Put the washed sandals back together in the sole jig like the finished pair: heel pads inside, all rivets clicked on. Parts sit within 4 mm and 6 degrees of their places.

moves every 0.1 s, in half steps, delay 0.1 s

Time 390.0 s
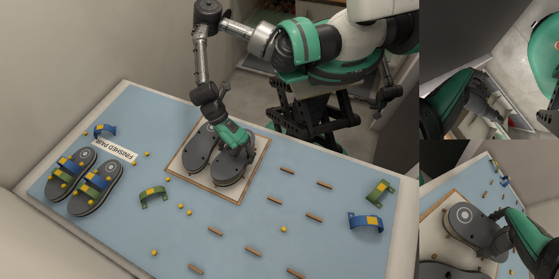C555 R500673355488598482586502449082t516499625i524596627m506596625r490542556l478542551e485616456 L664749465464561571418443507096t515512623i521394624m504394625r487393622l472396602e660668510

R500506498
hold
hold
hold
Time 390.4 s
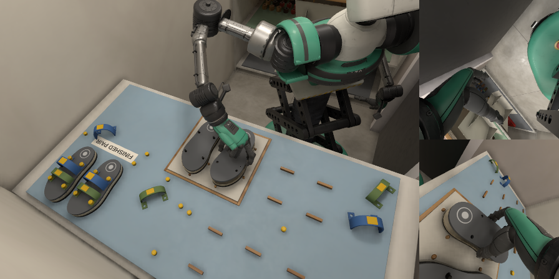C555 R500673355489598482586501449082t515499625i524596627m506596626r490543556l478542551e484617456 L664749465464561571418443507096t515512623i521394624m504394625r487393622l472396602e660668510

R502502500
R502506500
R502510500
R500510500
R500506500
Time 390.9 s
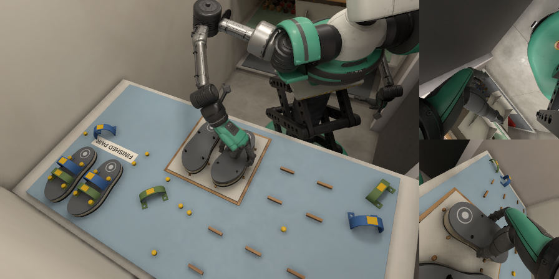C555 R500675355489598482586501449082t515499625i524596627m506596626r490543556l478542551e484617455 L664749465464561571418443507096t515512623i521394624m504394625r487393622l472396602e660668510

hold
hold
R500504500
R500508500
R500510500
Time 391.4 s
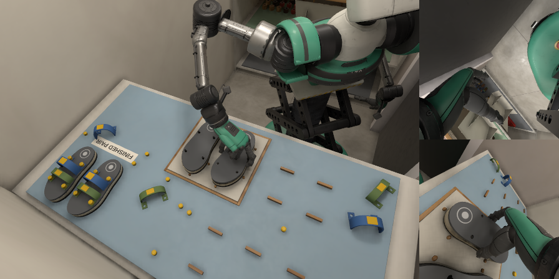C555 R500676355489598482586501449082t515499625i524596627m506596626r490543556l478542551e484617455 L664749465464561571418443507096t515512623i521394624m504394625r487393622l472396602e660668510

R498510500
hold
hold
hold
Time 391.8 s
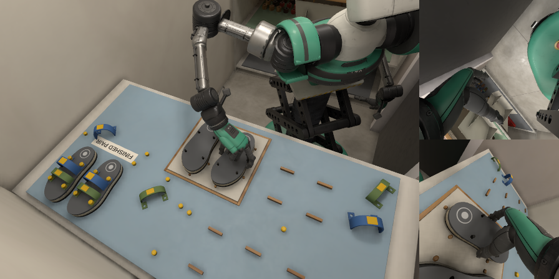C555 R500678355489598482586501449082t515499625i524596627m506596626r490543556l478542551e484617455 L664749465464561571418443507096t515512623i521394624m504394625r487393622l472396602e660668510

Rt500509501i500498500m500492500
Rt500499500i500499500m500499500
Ri500501500m500501500
Rt500499500i500502500m500502500
Rt500499500i500503499m500502500
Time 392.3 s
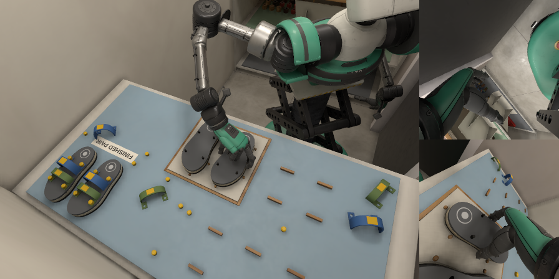C555 R500678355488598482586501449086t516496625i524597627m506597625r490543556l478542551e484617455 L664749465464561571418443507096t515512623i521394624m504394625r487393622l472396602e660668510

Rt500498500m500503500
Rt500497500m500503500
hold
hold
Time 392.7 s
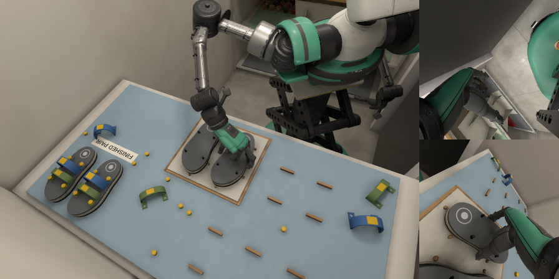C555 R500678355489598482586501449090t516493625i524597627m506600626r490543556l478542551e484617455 L664749465464561571418443507096t515512623i521394624m504394625r487393622l472396602e660668510

Ri500503499
hold
Ri500504499
hold
hold
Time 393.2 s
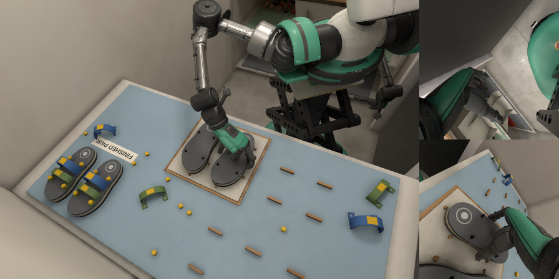C555 R500678355488598482586501449092t516493625i524599626m506601626r490543556l478542551e484617455 L664749465464561571418443507096t515512623i521394624m504394625r487393622l472396602e660668510

Rt500499500i500503499m500504500r500498502l500499501
Rt500497499i500503499r500499504l501498505
Ri500503499l500498504
Ri500504499r500499506l501498504
Rt499498500l500499504
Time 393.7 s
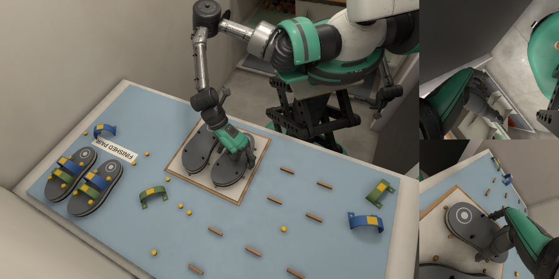C555 R500678355488598482586501449096t516491624i523601626m506604626r490542560l478540555e484617455 L664749465464561571418443507096t515512623i521394624m504394625r487393622l472396602e660668510

Rr500499505
Rr500500502l500500503
Rr500500502
hold
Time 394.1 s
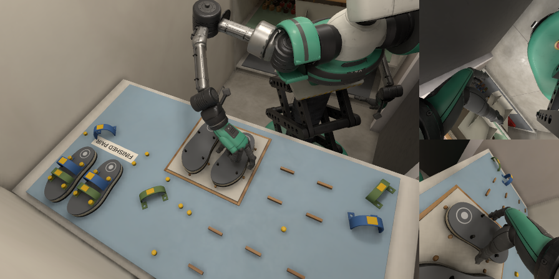C555 R500678355488598482586501449096t515489623i524604625m506605626r490540565l478539559e484617455 L664749465464561571418443507096t515512623i521394624m504394625r487393622l472396602e660668510

R502496500
R502490500
R502482500
R500474500
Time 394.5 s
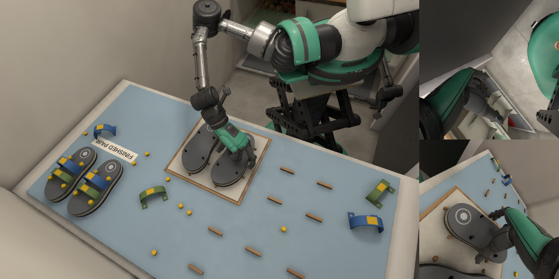C555 R500676355488598482586501449096t515489623i524604625m506605626r490540566l478539559e484617455 L664749465464561571418443507096t515512623i521394624m504394625r487393622l472396602e660668510

R500474500
R498480500
R498488500
hold
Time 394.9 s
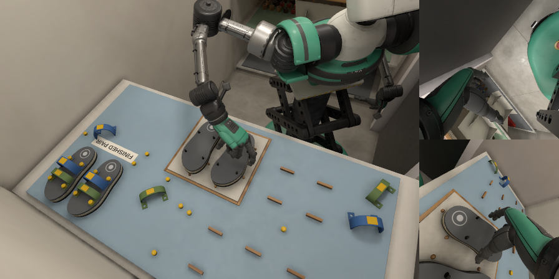C555 R500672355488598482586501449096t515489623i524604625m506605626r490540566l478539559e484617456 L664749465464561571418443507096t515512623i521394624m504394625r487393622l472396602e660668510

hold
hold
R502494500 L500494500e486498502
R502478502e494496503 L500482498498500500500e459490503
R500462502498500500500e487484505 L500464498e441480503
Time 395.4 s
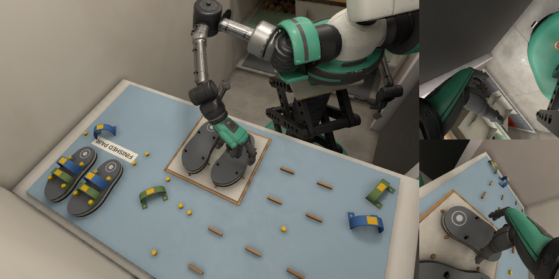C555 R500671355488598482586501449096t515489623i524604625m506605626r490540566l478539559e484616456 L664748465464561571418443507096t515512623i521394624m504394625r487393622l472396602e656668511

R498452502e483470504 L500454500e439474501
R498454502e484460500 L500454502e442474497
R500462500502500500500e484458496 L500460502e444476493
R502478496e489466495 L500474502e449482490
